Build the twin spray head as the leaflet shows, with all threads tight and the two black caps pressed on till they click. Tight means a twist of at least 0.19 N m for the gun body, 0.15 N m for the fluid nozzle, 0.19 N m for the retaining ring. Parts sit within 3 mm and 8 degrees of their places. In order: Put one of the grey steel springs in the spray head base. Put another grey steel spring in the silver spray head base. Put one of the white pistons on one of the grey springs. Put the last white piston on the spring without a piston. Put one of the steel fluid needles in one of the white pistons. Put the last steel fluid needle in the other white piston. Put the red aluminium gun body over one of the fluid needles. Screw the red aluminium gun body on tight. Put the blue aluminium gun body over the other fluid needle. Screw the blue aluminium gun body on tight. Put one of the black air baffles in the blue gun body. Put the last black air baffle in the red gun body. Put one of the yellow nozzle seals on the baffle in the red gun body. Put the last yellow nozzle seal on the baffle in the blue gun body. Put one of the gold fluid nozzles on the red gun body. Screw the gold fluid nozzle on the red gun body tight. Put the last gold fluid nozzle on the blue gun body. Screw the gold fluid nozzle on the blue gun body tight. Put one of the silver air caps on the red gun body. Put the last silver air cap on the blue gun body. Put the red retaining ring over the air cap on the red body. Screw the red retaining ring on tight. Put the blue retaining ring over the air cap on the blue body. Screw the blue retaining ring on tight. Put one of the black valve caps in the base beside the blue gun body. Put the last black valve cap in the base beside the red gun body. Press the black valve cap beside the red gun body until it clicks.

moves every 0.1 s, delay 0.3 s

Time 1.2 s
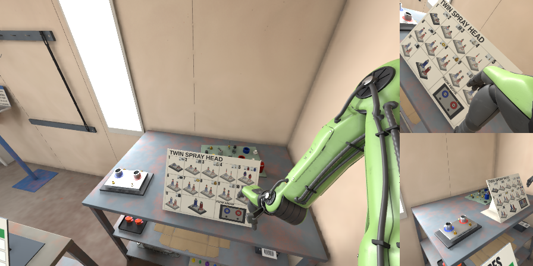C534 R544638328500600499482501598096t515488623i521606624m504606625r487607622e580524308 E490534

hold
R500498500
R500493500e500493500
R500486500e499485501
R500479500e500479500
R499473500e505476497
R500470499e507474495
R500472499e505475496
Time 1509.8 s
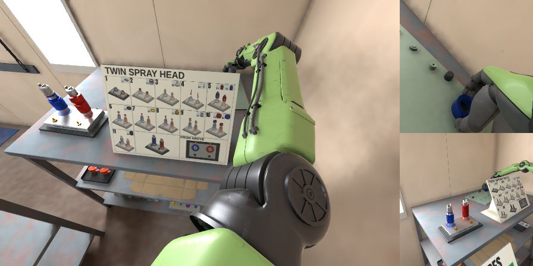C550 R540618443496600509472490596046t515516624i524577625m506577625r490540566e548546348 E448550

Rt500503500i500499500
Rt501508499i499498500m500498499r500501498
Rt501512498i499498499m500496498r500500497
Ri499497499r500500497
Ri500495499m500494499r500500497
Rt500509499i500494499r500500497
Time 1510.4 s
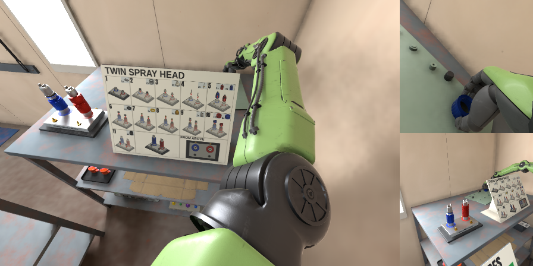C550 R540618443496600509472490596041t515517624i524572625m506573626r490540565e548546348 E448550

Rr500500497
Rr500501497
hold
hold
R500499500t500511499i499496500r500501498
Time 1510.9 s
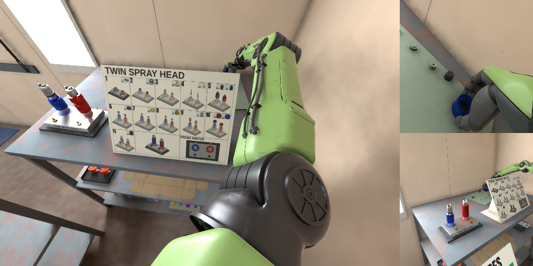C550 R540618443497600509472490596039t515519624i524573625m506573625r490540560e548546348 E448550

R500497500e500496500
R500493500e500492500
R499489499e500488500
R499485499e500485500
R500481499e500481500
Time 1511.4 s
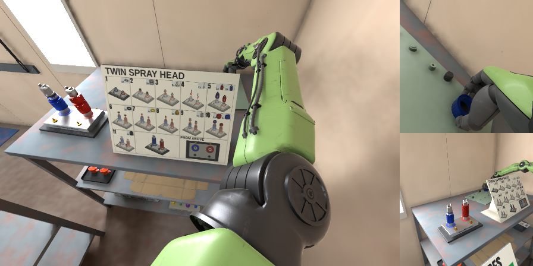C550 R540618443497600509472490596039t515519625i524572625m506573625r490542557e548546348 E448550

R500478500e500479500
R500475500e500478500
R500472499e500477500
R500472499e500476500
R500474499e500477500
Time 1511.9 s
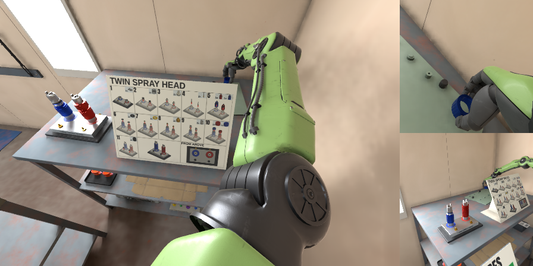C550 R540618443496600509472490596039t515519625i524572626m506573626r490542556e548547348 E448550

R499475499e500477500
R499475499e500477500
R499475499e500477500
R500476498e500477500
R500476498e500477500
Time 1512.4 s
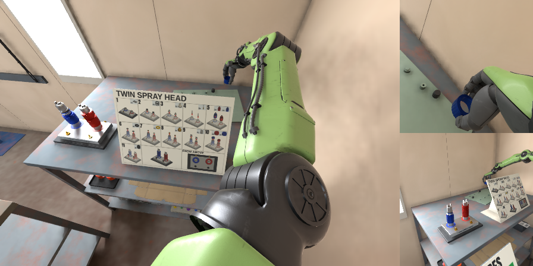C550 R539617443496600509472490595039t515519625i524572626m506573626r490542556e548547348 E448550

R500476499e500477500
R500475499e500477500
R500475499e500477500
R500475499e500477500
R499475498e500477500
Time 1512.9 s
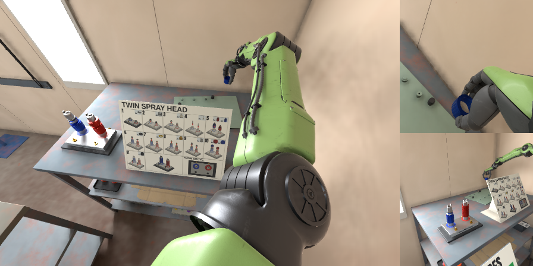C550 R540617443496600509472490595039t515519625i524572626m506573626r490542556e548547348 E448550

R499475498e500477500
R499477499e500477500
R500477499e500477500
R500476499t501510498r500501499e500477500
R500475499e500477500
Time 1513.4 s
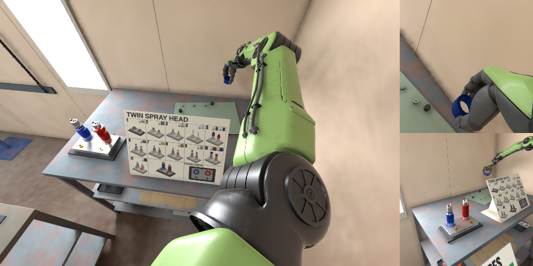C550 R539617443496600509472491595039t515519625i524572626m506573626r490542556e548547348 E448550

R500474499e500477500
R499475498e500477500
R499475499e500477500
R500476499e500477500
R500476499e500477500
